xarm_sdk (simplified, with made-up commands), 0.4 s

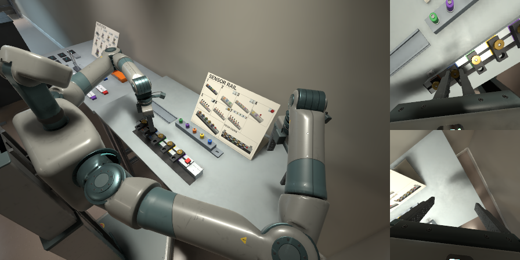R 525 -499 244, 0 0 -100, -65 -76 0, 128. L 404 111 79, 0 0 -100, -45 -89 0, 27. Base. Camera 51 -587 814, 49 51 -71, 71 -70 -1
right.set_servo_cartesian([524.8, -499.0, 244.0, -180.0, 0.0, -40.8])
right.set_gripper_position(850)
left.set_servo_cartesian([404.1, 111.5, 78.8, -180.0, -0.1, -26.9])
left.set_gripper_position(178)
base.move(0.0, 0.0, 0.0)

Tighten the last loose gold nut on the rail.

right.set_servo_cartesian([525.0, -498.9, 244.3, -180.0, 0.0, -40.7])
left.set_servo_cartesian([403.9, 111.1, 78.1, -180.0, 0.0, -86.1])
left.set_gripper_position(121)
base.move(-0.2, -0.2, 0.0)
